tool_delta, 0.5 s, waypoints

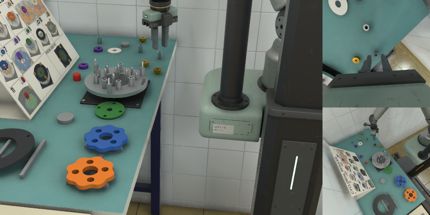R 1 562 1430, 0 100 0, 79 0 61, 28. Camera 614, 0 49 87, 100 -1 0

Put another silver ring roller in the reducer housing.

R500499528500500500500
